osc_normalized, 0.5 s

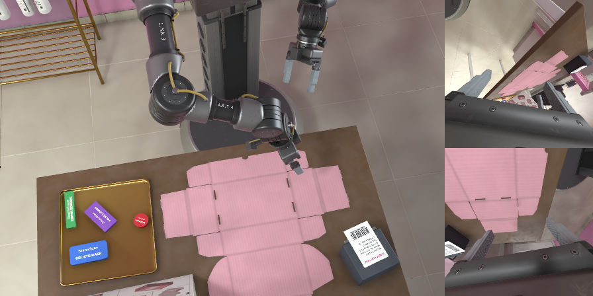R 519 -42 942, 0 31 -95, -100 0 0, 110. L 288 87 908, 57 -41 -71, 82 29 49, 110. Base. Camera 1145 -425 2391, -44 13 -89, 35 94 -4

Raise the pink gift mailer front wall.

[0.000, 0.000, 0.000, 0.000, 0.000, 0.000, -1.00, -0.002, 0.002, -0.002, 0.000, 0.000, 0.000, -1.00, 0.081, -0.010, -0.377]
